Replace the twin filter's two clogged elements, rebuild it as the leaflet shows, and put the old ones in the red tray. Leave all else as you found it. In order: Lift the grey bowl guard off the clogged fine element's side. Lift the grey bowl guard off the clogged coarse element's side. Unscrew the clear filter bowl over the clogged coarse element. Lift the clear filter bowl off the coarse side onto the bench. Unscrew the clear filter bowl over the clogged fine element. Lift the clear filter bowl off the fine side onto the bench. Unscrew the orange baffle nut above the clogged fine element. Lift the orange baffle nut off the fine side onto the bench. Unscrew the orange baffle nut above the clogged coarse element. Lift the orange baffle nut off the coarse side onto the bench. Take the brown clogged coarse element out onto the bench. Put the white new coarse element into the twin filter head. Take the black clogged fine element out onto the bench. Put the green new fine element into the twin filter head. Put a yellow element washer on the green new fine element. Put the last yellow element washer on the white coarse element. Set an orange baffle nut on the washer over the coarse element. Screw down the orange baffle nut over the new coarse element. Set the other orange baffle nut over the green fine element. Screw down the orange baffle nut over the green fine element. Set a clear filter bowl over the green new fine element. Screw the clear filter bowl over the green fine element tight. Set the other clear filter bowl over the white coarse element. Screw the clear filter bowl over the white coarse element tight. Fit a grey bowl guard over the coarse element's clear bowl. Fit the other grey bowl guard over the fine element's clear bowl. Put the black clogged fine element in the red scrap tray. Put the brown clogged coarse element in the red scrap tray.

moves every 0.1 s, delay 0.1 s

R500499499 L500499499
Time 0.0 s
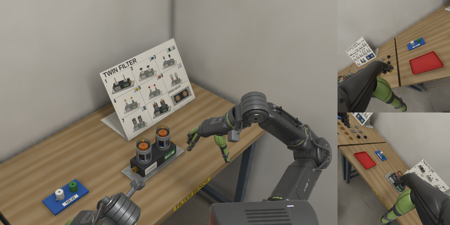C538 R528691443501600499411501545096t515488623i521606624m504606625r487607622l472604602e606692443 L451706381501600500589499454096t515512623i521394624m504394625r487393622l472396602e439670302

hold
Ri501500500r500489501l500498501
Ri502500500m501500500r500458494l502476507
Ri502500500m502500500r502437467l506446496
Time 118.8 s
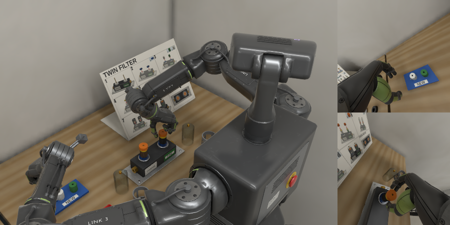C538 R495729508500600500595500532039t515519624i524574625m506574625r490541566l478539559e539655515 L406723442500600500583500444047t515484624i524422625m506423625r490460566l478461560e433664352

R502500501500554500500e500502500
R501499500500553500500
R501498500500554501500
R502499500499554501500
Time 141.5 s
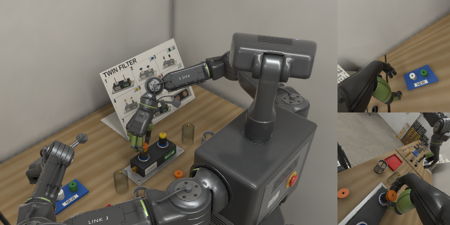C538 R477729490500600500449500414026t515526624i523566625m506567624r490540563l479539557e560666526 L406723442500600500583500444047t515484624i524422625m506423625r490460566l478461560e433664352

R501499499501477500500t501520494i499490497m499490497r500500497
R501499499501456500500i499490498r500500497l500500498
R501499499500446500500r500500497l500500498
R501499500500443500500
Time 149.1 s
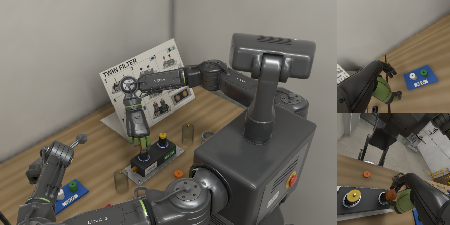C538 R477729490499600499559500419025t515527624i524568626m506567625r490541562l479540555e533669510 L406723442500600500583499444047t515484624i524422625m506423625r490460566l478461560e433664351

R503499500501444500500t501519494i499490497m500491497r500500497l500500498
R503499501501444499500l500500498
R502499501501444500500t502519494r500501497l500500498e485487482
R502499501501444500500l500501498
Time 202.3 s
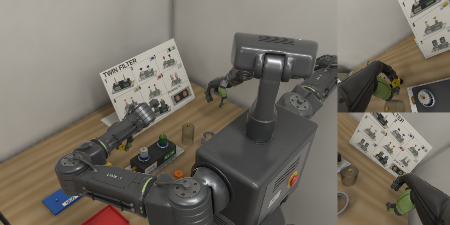C538 R549727553500600500429500570042t515518625i523575625m506575625r490540566l479539560e639663511 L465724491500600500587500452018t515471624i524438625m506438625r490458556l478458550e443673415

L543492524500497500500
L543497525500497500500
L543499525500497500500e536501536
L542500524500497500500e538498534
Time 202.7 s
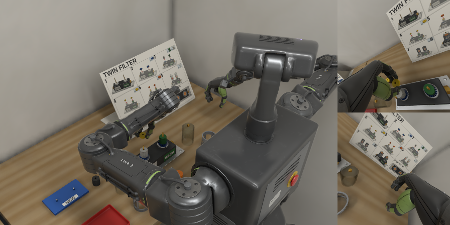C538 R549727553500600500429500570042t515518625i523575625m506575625r490540566l479539560e638663511 L481722501500600500589500455018t515471624i524438625m506438625r490458556l478458550e458674432

L534505518501497500500
L526510512
L513508506
hold
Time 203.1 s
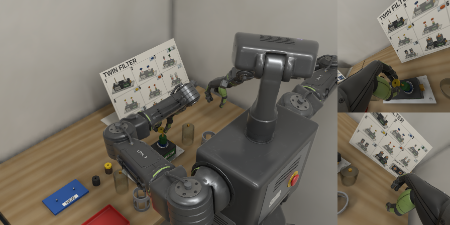C538 R549727553500600500429500570042t515518625i523575625m506575625r490540566l479539560e638663511 L495725509500600500591500458018t515471624i524438625m506438625r490458556l478458550e468675439

hold
hold
L500500498
L500502498
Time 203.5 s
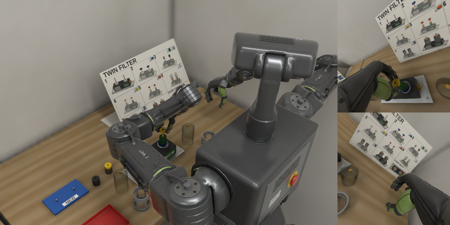C538 R549727553500600500429500570042t515518625i523575625m506575625r490540566l479539560e638663511 L495726509500600500591500458018t515471624i524438625m506438625r490458556l478458550e468675439

L500504499
L500504499t501490498i500504499r500499500
L500503498
L500502498
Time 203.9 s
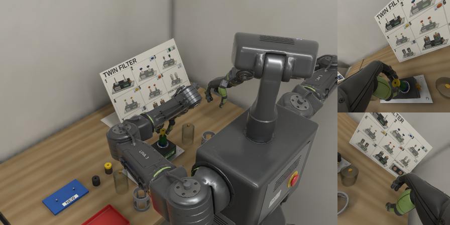C538 R549727553500600500429500570042t515518625i523575625m506575625r490540566l479539560e638663511 L495728509500600500591500458018t515471624i524438625m506438625r490457556l478458550e468676439

Lt501491498i499504499
Lm500504498
Lt500492498
Lt500493498i499503499
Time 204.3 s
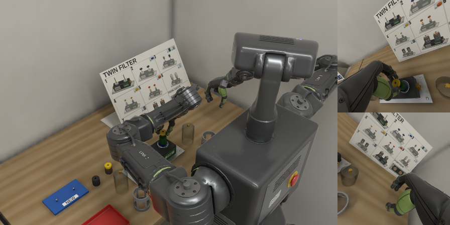C538 R549727553500600500429500570042t515518625i523575625m506575625r490540566l479539560e638663511 L495728509500600500591500458018t515471624i524437625m506438625r490457556l478458550e468677439

L500500499
L500504498t501492498i499504499
L500509498t501490497m500505498
L500509498t501489497i499505499
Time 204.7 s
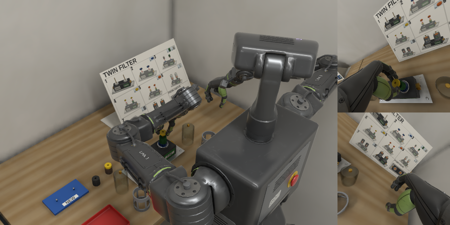C538 R549727553500600500429500570042t515518625i523575625m506575625r490540566l479539560e638663511 L495730509500600500591500458019t515471624i524437625m506438625r490457556l478458550e468678439

L500506499
L500503499
hold
hold
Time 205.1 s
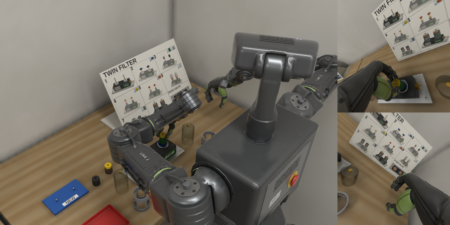C538 R549727553500600500429500570042t515518625i523575625m506575625r490540566l479539560e638663511 L495732509499600500591501458018t515471624i524437625m506438624r490457556l478458550e469679439

L500500498t500495499i500503500m500502500
L500499498t500499500i500500501m500500501
Lt500502500i500498500m500498500
Lt500504500i500496499m500496500
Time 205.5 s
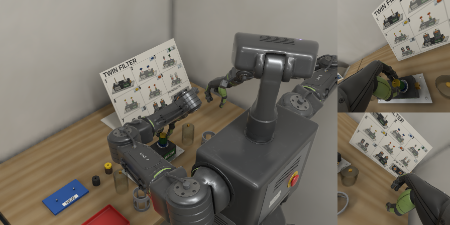C538 R549727553500600500429500570042t515518625i523575625m506575625r490540566l479539560e638663511 L495732509499600500591501458021t515473624i524437626m506437625r490457556l478458550e468679439

Lt500507500i500491499m500491500r500501502l500501501
Lt500505500m500490501r500502504l501502505
Lt500502500m500494500r500501503l500501504
Li500499500m500499500r500501506l501502504
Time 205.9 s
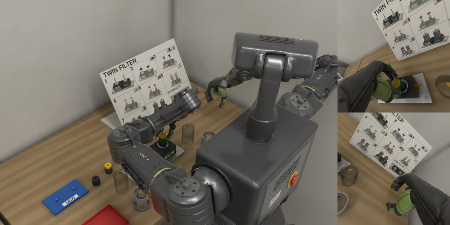C538 R549727553500600500429500570042t515518625i523575625m506575625r490540566l479539560e638663511 L495732509500600500591500458035t515479624i524428625m506428625r490459559l478460554e468679439

Ll500501504
Lr500501505l501501504
L500498499t500506500i500494500m500494500r500500502
L500495499t500509500i500491500m500491500r500500502
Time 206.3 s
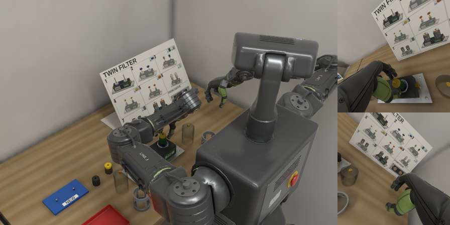C538 R549727553500600500429500570042t515518625i523575625m506575625r490540566l479539560e638663511 L495732509500600500591500458037t515479624i524427625m506427625r490460565l479461559e468679439

L500490499l500500501
L501486498
L498483497
L488482493500501500500e489488495
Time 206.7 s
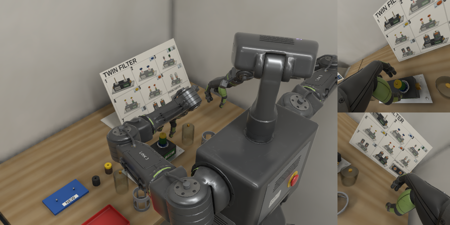C538 R549727553500600500429500570042t515518625i523575625m506575625r490540566l479539560e638663511 L495728509500600500591500458052t515487624i524419625m506420625r490460566l479461560e468677439

L476482488500502500500
L465488483500503500500
L458495480500503500500
L455498479500504500500
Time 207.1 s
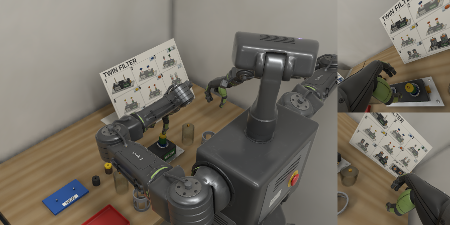C538 R549727553500600500429500570042t515518625i523575625m506575625r490540566l479539560e638663511 L481722503500600500589500455053t515487624i524419625m506419625r490460566l479461560e456673430

L455500479500504500500e470496468
L457504480500503500500e473497467
L459510480500503500500e477503467
L462520482500504500500e482507470
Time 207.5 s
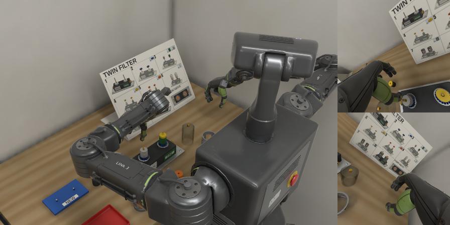C538 R549727553500600500429500570042t515518625i523575625m506575625r490540566l479539560e639663511 L464724496500600500587500450053t515487624i524419625m506419625r490460566l479461560e444673416

L466528484500504500500
L468532485500503500500
L470533486500503500500
L477531489500503500500
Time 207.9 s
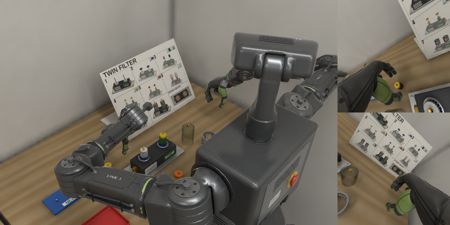C538 R549727553500600500429500570042t515518625i523575625m506575625r490540566l479539560e639663511 L449736489500600500584500446053t515487624i524419625m506419625r490460566l479461560e439679404

L486526492500502500500
L493515496
hold
hold
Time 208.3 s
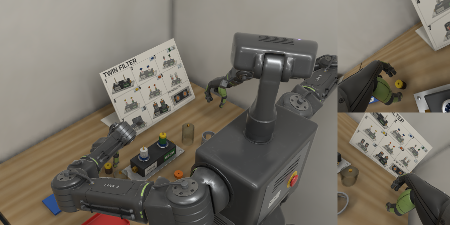C538 R549727553500600500429500570042t515518625i523575625m506575625r490540566l479539560e639663511 L444745487500600500583500444053t515487624i524419625m506419625r490460566l479461560e438682402

hold
L500503498t500493500i500506500m500505500
L500507498t500487500i500512500m500511500
L500509498t500487500i500512500m500511500
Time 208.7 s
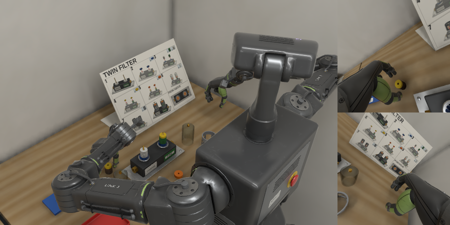C538 R549727553500600500429500570042t515518625i523575625m506575625r490540566l479539560e639663511 L444747487500600500583500444036t515478624i524428625m506427625r490460566l479461560e438683401

L500508499t500489500i500512500m500511500
L500506499t500499500i500501500m500501500
L500504499t501495498i499503499m500503499r500500498l500499499
Lt501500500i500501500m500501500r499500500l500499500
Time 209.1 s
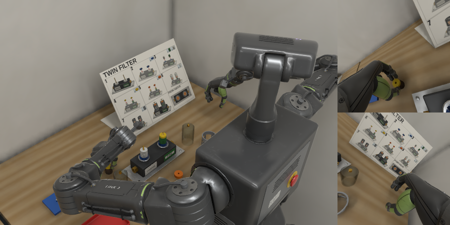C538 R549727553500600500429500570042t515518625i523575625m506575625r490540566l479539560e639663511 L444750487500600500583500444022t515471623i523434625m506433624r490460565l478461559e439685402

Lt501496500i500504500m500503500r500500499l500500499
Lt500493498i500505499m500504499r500500497l500500497
Lt500496499i500503499m500502499l501500497
Lt500496499i499503499r500500497
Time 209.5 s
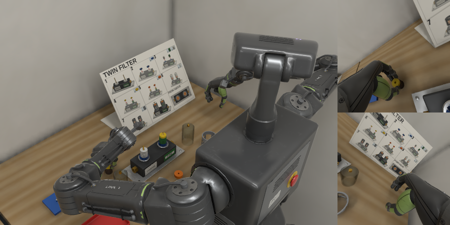C538 R549727553500600500429500570042t515518625i523575625m506575625r490540566l479539560e639663511 L444750487500600500583500444020t515470624i524436625m506435624r490460562l479461556e439685402

Lt501495500i499504500m500502500r500500497l501499498
Lt501494499m500503500l500500498
Lt501493498i500504499r500500497l500500498
L500498499t501492498i500506498m500504499r500499497l500499498
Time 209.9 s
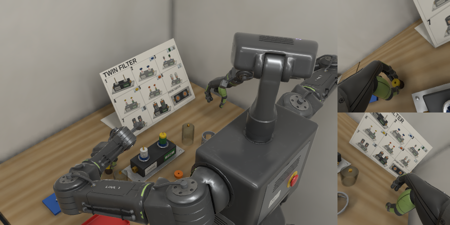C538 R549727553500600500429500570042t515518625i523575625m506575625r490540566l479539560e639663511 L444750487500600500583500444019t515470624i524436626m506435625r490460560l479460554e439685402

L500495499l500499498e499495501
L502490499t501491498m500504499r500499498l500499498e498492501
L508479499500499500500r500499498e498489503
L515468500500497500500l500499499
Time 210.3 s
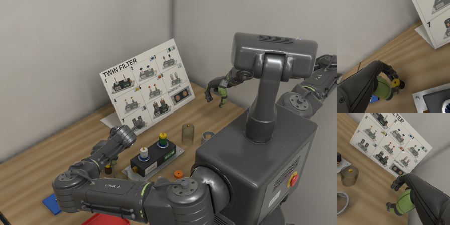C538 R549727553500600500429500570042t515518625i523575625m506575625r490540566l479539560e639663511 L445746487500600500583500444019t515470624i524437625m507436625r490458557l478459552e438682402

L525463502500495500500t501490498r499499499
L532464503500495500500m499505498r499499499
L535465503500495500500t502489497i498506499
L536466503500495500500e510486525
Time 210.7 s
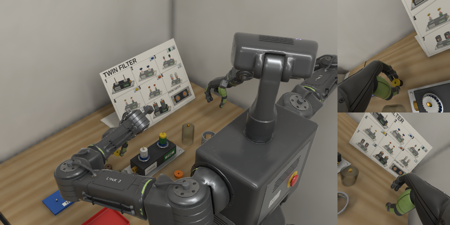C538 R549727553500600500429500570042t515518625i523575625m506575625r490540566l479539560e639663511 L457731489500600500587500450018t515470624i524437625m506436625r490457556l478458551e440677409

L540472503500495500500e515488530
L542482503500495500500t501491498e519495531
L537496503500496500500m500504499e519504526
L526507502500497500500t500492498e516508519
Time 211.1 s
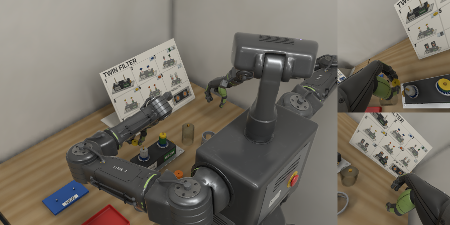C538 R549727553500600500429500570042t515518625i523575625m506575625r490540566l479539560e638663511 L476724491500600500590500457018t516470624i523437626m506436625r490457556l478458551e447675420

L513508501t500492498i499505498m501503499e509505510
L504503499500499499500t500493498
Li500504499m500502499r500500501
hold
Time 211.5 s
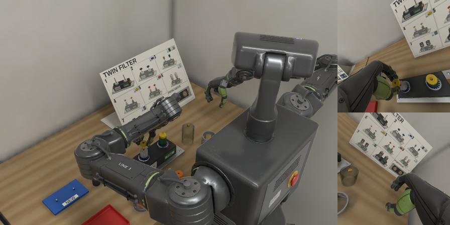C538 R549727553500600500429500570042t515518625i523575625m506575625r490540566l479539560e638663511 L477726491500600500591500458019t515471624i524437625m506436625r490457556l478458551e449676423

Lt501490498i499505499m500504499
L500501499i499506498
L500503499m500505498r500499499
L500504499m500504498
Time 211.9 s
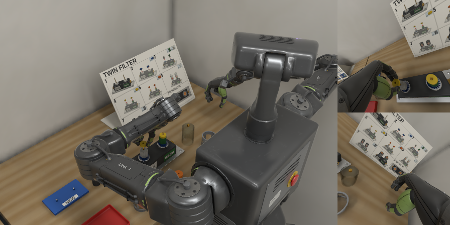C538 R549727553500600500429500570042t515518625i523575625m506575625r490540566l479539560e638663511 L477727491500600500591500458018t515470625i524437625m506436625r490457556l478458551e449677422

L500503499t501492498i499505499m500503499
L500503498t501493498i499504499r500500501
L500503498l501501501
Lt501494498r500501501
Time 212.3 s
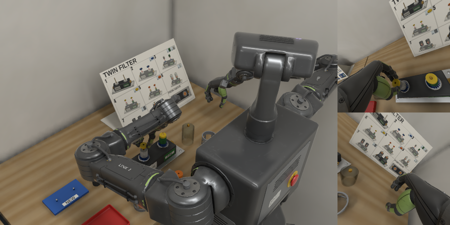C538 R549727553500600500429500570042t515518625i523575625m506575625r490540566l479539560e638663511 L477728491500600500591500458019t515471624i524437626m507436625r490457557l478459552e449678422

Lr500501501
Lt501492498
Lt501489498i499505499m500504499
L500500499t502488497i499506498m500505498r500499499l500499499
L500505499
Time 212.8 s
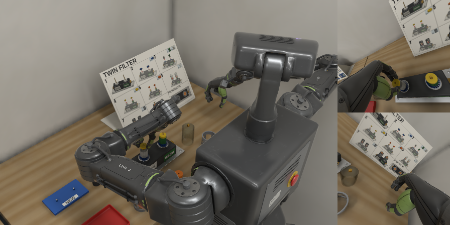C538 R549727553500600500429500570042t515518625i523575625m506575625r490540566l479539560e638663511 L477728491500600500591500458019t515470624i524437626m507436625r490458558l479459552e449678422

L500509498t501491497m499504498r500499498
L500509498t501492498i499505499
L500506499t501491498
L500502499t501489497i499506498
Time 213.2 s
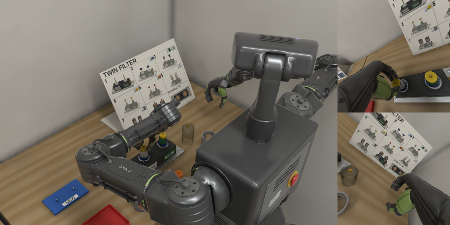C538 R549727553500600500429500570042t515518625i523575625m506575625r490540566l479539560e638663511 L477732491500600500591500458018t516470624i524437626m506437625r490457556l478458551e450680422

Lt501488497m500504499
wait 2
Lt500494498i500503499m500502499
L500499498t500501500i500500501m500500499
Lt500502500i500498500m500498500
Lt500504500i500496500m500496500
Lt500507500i500492499m500493500r500501502l500501501
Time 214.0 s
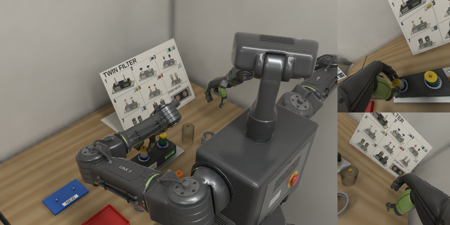C538 R549727553500600500429500570042t515518625i523575625m506575625r490540566l479539560e638663511 L477732491500600500591500458023t515473624i524435625m506434625r490457556l478458551e450680422

Lr500500504l500500503
Li500496500m500496501r500501504l500501504
Lt500501500r500503504l501503504
Lr500502504l501502505
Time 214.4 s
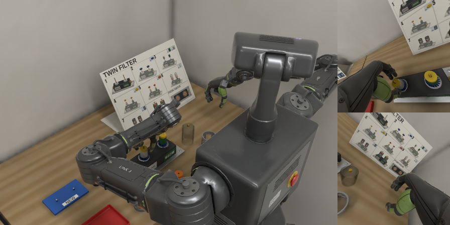C538 R549727553500600500429500570042t515518625i523575625m506575625r490540566l479539560e638663511 L477732491500600500591500458035t515478624i524428625m506428625r490459561l478460555e450680422

Lr500502504
R499499497t500494500i500506501m500506501 L500498499r500500502
R492498486t500491500i500509501m500509501 L500495499r500500502l500500501
R484498473501502499500i500507500 L500491499m501500500l500500501
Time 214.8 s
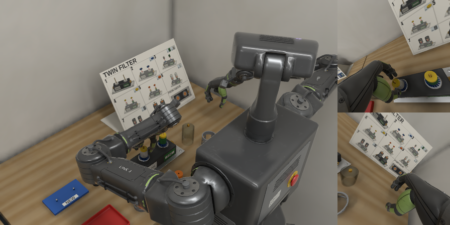C538 R549727552500600499429500571049t515515625i523579626m506579625r490540566l479539560e638663511 L477732491500600500591500458035t515478624i524428625m506428626r490460564l479461559e450680422

R478498463501503499500 L500486498r500500502
R474498457500503500500 L498482497
R472498455500503500500 L491479489500502500500
R472499455500504500500e465489522 L483477479500504501500e482485480
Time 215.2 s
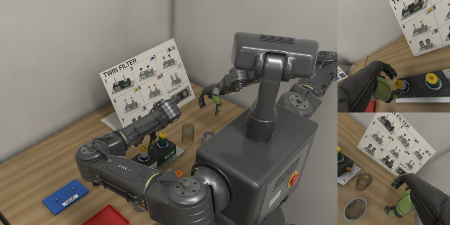C538 R538727534500600500432500574059t515510625i523584625m506584626r490540566l479539560e630660518 L476725489500600500590500457035t515478624i524428625m507428626r490460566l479461560e448676421

R472499455500504500500e458487522 L475481470500505500500e476486467
R473498455500503500500e451488522 L470487463500505500500e474488459
R473498455500503500500 L468490460500505500500
R473498455500504500500 L468490461500506500500
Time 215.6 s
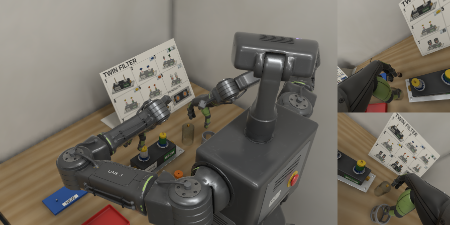C538 R527726518500600500436500576059t515510625i523584625m506584626r490540566l479539560e609655527 L465719478500600500588500452035t515478624i524428625m507428626r490460566l479461560e437671403

R473499455499504500500 L468490462499506500500
R473499455499503500500 L468490461499506500500
R473499455500503500500 L468490461500505500500e491491441
R473501455500503500500 L468490461500505500500e496489441
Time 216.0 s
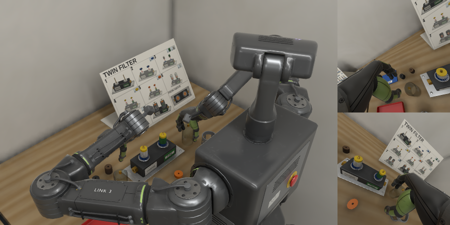C538 R514726497500600500440500580059t515510625i523584625m506584626r490540566l479539560e579655530 L449715459500600500582500443035t515478624i524428625m507428626r490460566l479461560e430668379

R474509458500503500500 L468491461500505500500
R476517460500503500500e436516481 L468490461500506500500
R478523461500504500500 L469490462499506500500
R478527463500504500500 L469490462500505500500
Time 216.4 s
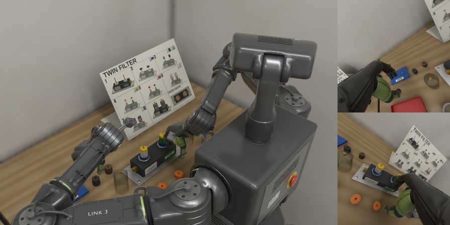C538 R504731481500600500444500583060t515510625i523584625m506584626r490540566l479539560e551662523 L437711445500600500578500437035t515478624i524428625m507428626r490460566l479461560e432665353

R480530466500503500500 L469491462500505500500
R483532470500503500500 L470492464500505500500
R489533480 L475497470500505500500
R495530490500502501500 L482503478499504500500
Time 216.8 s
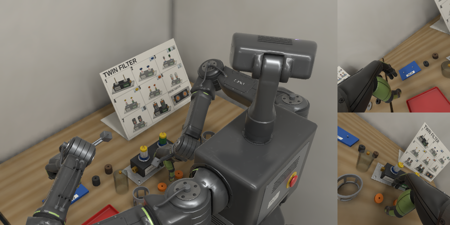C538 R495745467501600500448500585060t515509625i523584625m506584626r490540566l479539560e536674512 L423708429500600501573500432035t515478624i524428625m507428626r490460566l479461560e440663334

R499518498 L491503489
L498501497
L502499500500500501500
L502499500
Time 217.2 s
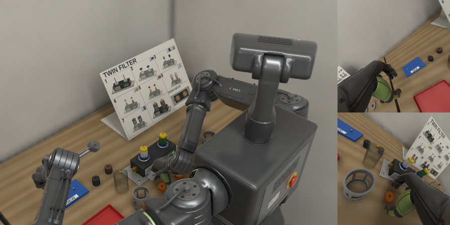C538 R494751466500600500449500586060t515509625i523584625m506584626r490540566l479539560e535677511 L419709425500600500571500430035t515478624i524428625m507428626r490460566l479461560e442663331

hold
hold
hold
R502499501 L502499501
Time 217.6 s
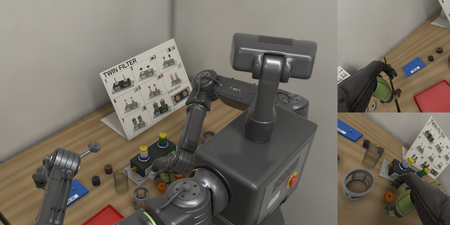C538 R494751466500600500449500586060t515509625i523584625m506584626r490540566l479539560e535677511 L419710425500600500571500430035t515478624i524428625m507428626r490460566l479461560e442663331

L503499502
R502499501
hold
L502498500
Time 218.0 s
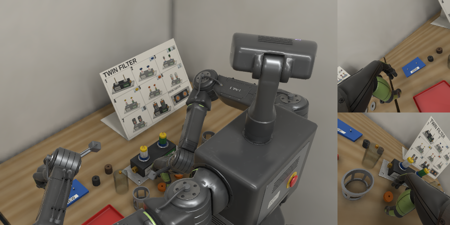C538 R495751466500600500449500586060t515509625i523584625m506584626r490540566l479539560e535677511 L420710425500600500571500430035t515478624i524428625m507428626r490460566l479461560e442663331

hold
R501501500t500512500i500489500m500489500
R501506501t500513500i500488500m500488500
R501509501t500513500i500488500m500487500
R502510501t500501500i500499500m500498500
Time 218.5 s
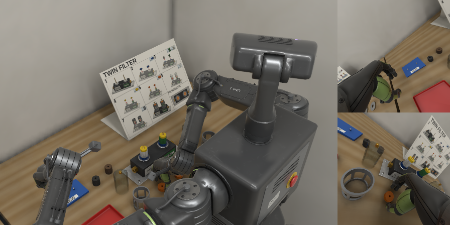C538 R495754467500600500449500586033t515523625i523571625m506571626r490540566l479539560e535678511 L420710425500600500571500430035t515478624i524428625m507428626r490460566l479461560e442663331

R502508500t500505499i500497500m500496499r500500499l500500499
R501505500i500495500m500495500r499500500
R501503500t500505500m500495500
Rt500501500i500499500m500499500
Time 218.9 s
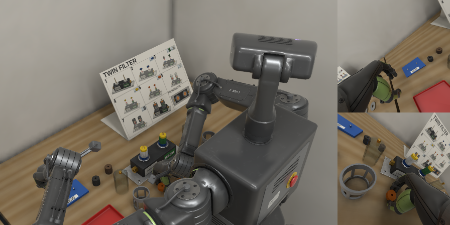C538 R495756467500600500449499586028t515525624i524568626m506568626r490540566l479539559e536680510 L420709425500600500571500430035t515478624i524428625m507428626r490460566l479461560e442663331

Rt501507499i500498499m500498499r500500498l500500499
Rt501512497i499495498m500495497r501500497l501500497
Rt501513496i499494498
Rt501514497i499492499m500493498r500500497l501501497
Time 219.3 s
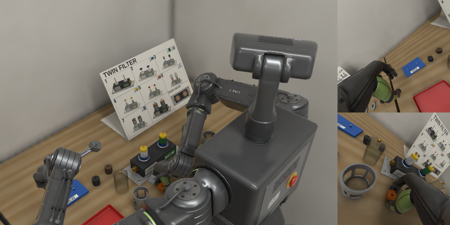C538 R495756466500600500449500586026t515527624i523568625m506567625r490540563l479539557e536680510 L420709425500600500571500430035t515478624i524428625m507428626r490460566l479461560e442663331

Rr500500497
Rr500500497l500500498
Ri499493498r500500497l500500498
R501498500t501511497i499494498m500495498l500500498
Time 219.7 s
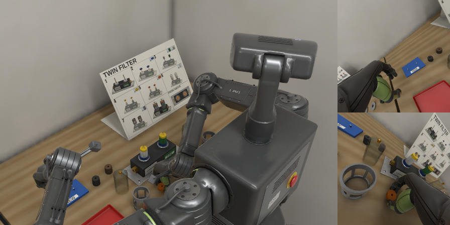C538 R495756466500600500449500586026t515527624i524568626m506567625r490540560l479540554e536680510 L420710425500600500571500430035t515478624i524428625m507428626r490460566l479461560e442663331

R501495500t501510497m500496498r500501497l500501498
R501485501500497500500t501510498i500495499l500501498
R500472502500490500500t502512498i500494499m500495499
R498462504500485500500t502514497r499501499l500501499
